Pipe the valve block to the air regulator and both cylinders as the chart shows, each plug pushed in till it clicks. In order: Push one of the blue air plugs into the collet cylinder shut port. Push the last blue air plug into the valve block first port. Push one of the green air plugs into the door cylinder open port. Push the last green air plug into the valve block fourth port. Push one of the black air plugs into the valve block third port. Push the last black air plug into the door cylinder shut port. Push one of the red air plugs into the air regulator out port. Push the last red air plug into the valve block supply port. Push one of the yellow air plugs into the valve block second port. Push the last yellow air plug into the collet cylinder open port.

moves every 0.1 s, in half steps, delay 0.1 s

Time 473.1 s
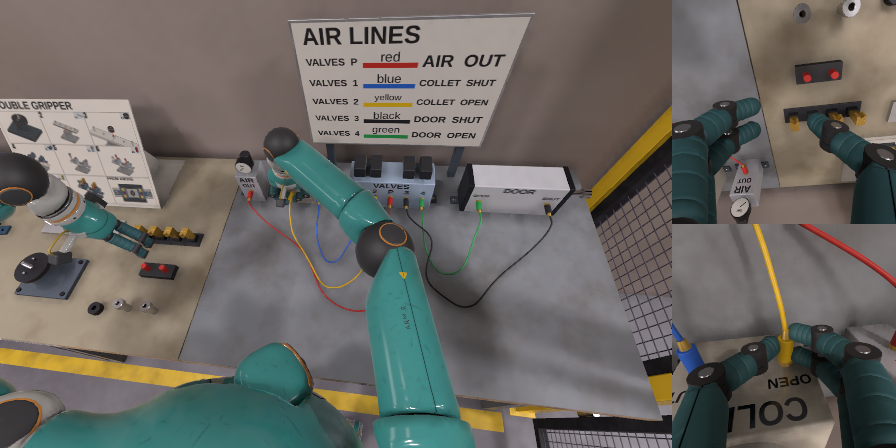C558 R456669377487597518402485509006t500489645i512511646m488513646e510616307 L386633326503599510405500530040t500529645i512472647m488472646e324592280

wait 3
Rt500522488i500484493m500481492
Rt500510495i500494497m500491496
Rt500496499i500504500m500503499
Rt500491501i500508501m500507500
Rt500490501i500509501m500507500
Rt500491501i500507501
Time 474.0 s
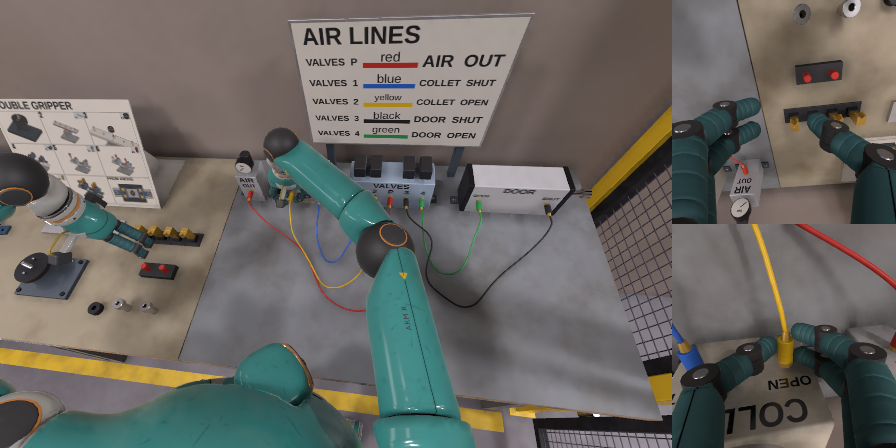C558 R456669377487597518402485509018t500482645i512517646m488518646e510616307 L386633326503599510405500530040t500529645i512472647m488472646e324592280

R500500500t500497500i500503500m500502500
hold
Ri500499500
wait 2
R502490501
R503480500
